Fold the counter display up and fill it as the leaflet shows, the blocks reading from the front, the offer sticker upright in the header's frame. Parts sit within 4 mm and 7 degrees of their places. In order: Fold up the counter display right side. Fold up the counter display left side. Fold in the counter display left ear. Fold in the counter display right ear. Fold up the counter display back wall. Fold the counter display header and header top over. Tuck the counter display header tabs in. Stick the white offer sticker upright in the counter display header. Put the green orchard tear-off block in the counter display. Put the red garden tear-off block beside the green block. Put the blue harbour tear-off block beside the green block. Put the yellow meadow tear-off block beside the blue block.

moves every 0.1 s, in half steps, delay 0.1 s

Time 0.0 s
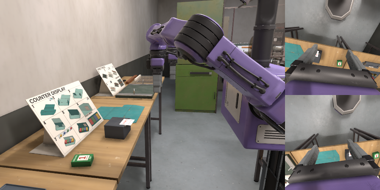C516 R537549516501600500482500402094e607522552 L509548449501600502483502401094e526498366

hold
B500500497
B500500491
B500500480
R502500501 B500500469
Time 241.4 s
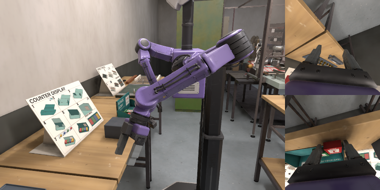C516 R484618547440578518472500404068e496508582 L474596394461589475556501417070e568505407

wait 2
R506500499
R517500497e494514506
R527500492e492522504
R536500490
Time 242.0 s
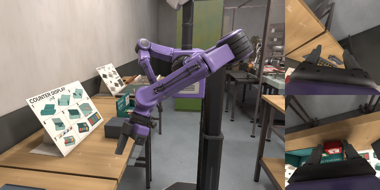C516 R485618546440578518472500404068e496508582 L474596394461589475556501417070e568505407

R534500492e494522498
R526500493
hold
hold
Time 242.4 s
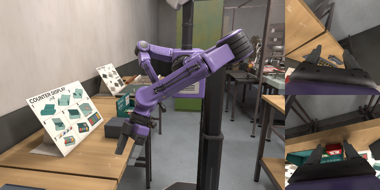C516 R490618545440578518472500404068e495512582 L474596394461589475556501417070e568505407

hold
R499500502500500500492
hold
R500500500500500500492
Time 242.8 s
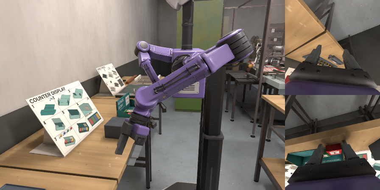C516 R490618545440578518472500404060e495512582 L474596394461589475556501417070e568505407

R500500500
R500500500500500500492
hold
R500500500500500500492
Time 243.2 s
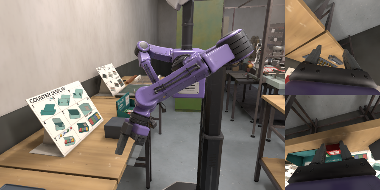C516 R490618545440578518472500404044e495512582 L474596394461589475556501417070e568505407

hold
R500500500500500500492
hold
hold
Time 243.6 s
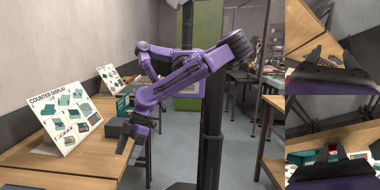C516 R490619545440578518472500404028e495512582 L474596394461589475556501417070e568505407

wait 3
R500500500499500502503
hold
R502500501500500500495
hold
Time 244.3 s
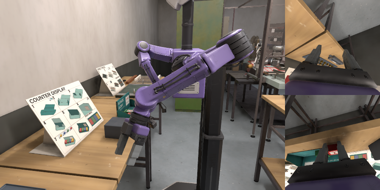C516 R490619545440578517472500404030e495512582 L474596394461589475556501417070e568505407

hold
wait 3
R497500501
R493500503
R489502505
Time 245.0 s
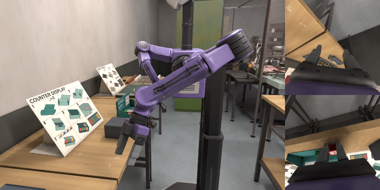C516 R490619545440578518472500404026e495512582 L474596394461589475556501417070e568505407

R487502506
R485502504
R486500503
R486500503
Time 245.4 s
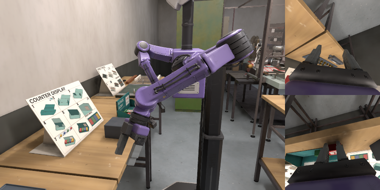C516 R488619546440578518472500404026e495512583 L474596394461589475556501417070e568505407

R485500504
R485500504
R485500504
R485498504
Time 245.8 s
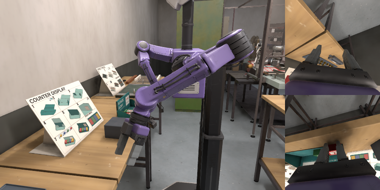C516 R486619546440578518472500404026e495512585 L474596394461589475556501417070e568505407

R485498504
R485498504
R485500504
R485500504
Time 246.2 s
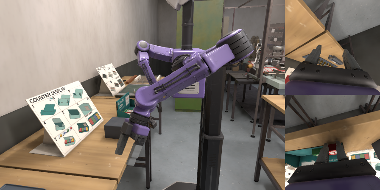C516 R484619547440578518472500404026e495511586 L474596394461589475556501417070e568505407

R485500504
R485500504
R485500504
R485500504
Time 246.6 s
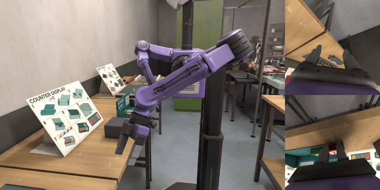C516 R481619548440578518472500404026e495511587 L474596394461589475556501417070e568505407

R487500506
R491500503
hold
R497500501
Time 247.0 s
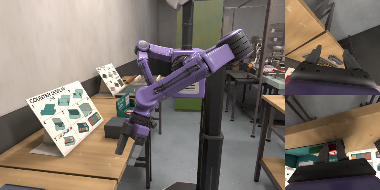C516 R479619548440578518472500404026e495511588 L474596394461589475556501417070e568505407

hold
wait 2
R508482498
R516462498
R516432501498500499500
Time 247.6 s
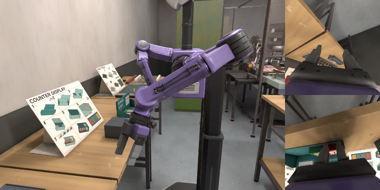C516 R479618548440578517472500404026e495511589 L474596394461589475556501417070e568505407

R509408508499502497504
R497386522498502496500
R485378536499504494509e549420600
R476386547497504493500
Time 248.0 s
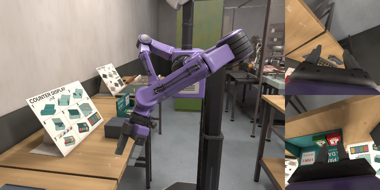C516 R481606549441579517471500404030e498501595 L474596393461589475556501417070e568505407

R464402553497504493508
R444420561497504493500
R423434569497504491511
R402448574497506491500
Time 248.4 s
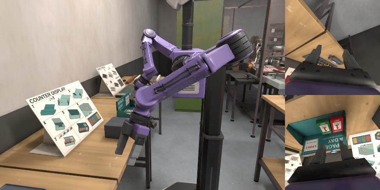C516 R475587558445582517469499405056e507491612 L474595394461589475556501417070e568505407

R388462577497506491511
R382478575497506493500
R383492571497506493509
R382506565497504493500
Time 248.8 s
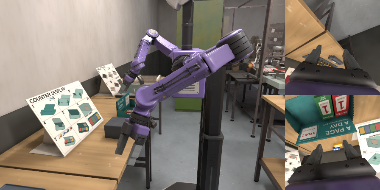C516 R457582570450585517467499406076e514491625 L474595394461589475556501417070e568505408

R381514562497504493507
R379522558497504493500
R379528554499504494508e465552495
R382534551498504496500
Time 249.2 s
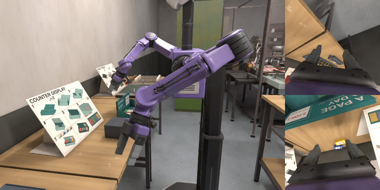C516 R438584580454587517464499407091e512497628 L474596394461589475556501417070e568505408

R385540546498502496503
R387550542498502496500
R391558537
R397568535498502499500
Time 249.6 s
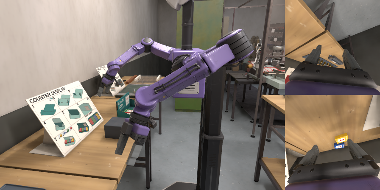C516 R422589587457589517463499407094e505506625 L474595394461589475556501417070e568505407

R406570529498502499500
R424564524
R441554516
R466534508
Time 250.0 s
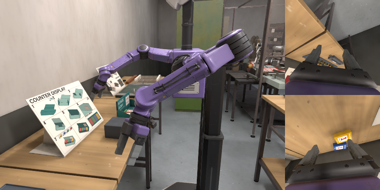C516 R405601593459590516462499408094e498518618 L474596394461589475556501417070e568505407

R482518502
hold
R499502497500500500500
hold
